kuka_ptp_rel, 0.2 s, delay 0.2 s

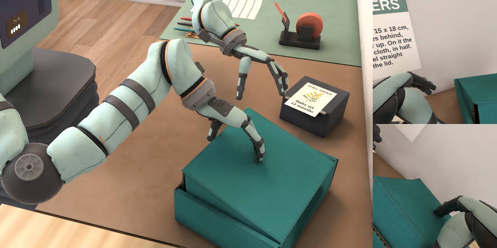R joints 58 33 -44 103 52 -114 107, 582 -115 114, 19 -4 -98, 96 -22 19, 81, tips 13 -8 102, 17 82 106, 3 89 106. L joints 75 54 -77 103 26 -43 128, 600 52 132, 26 -61 -75, -96 -6 -27, 78, tips 13 6 105, 18 -84 105, 3 -85 105. Torso joints 226. Base. Camera 657 -693 642, -22 74 -63, 96 28 0

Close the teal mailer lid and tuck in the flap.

R: PTP_REL {A1 0.28, A2 -0.35, A3 0.83, A4 -1.20, A5 2.60, A6 -0.67, A7 -0.51}
R: GRIP(76.5)
L: PTP_REL {A1 -3.25, A2 -0.10, A3 1.39, A4 2.00, A5 -7.17, A6 -4.70, A7 0.88}
L: GRIP(77.9)
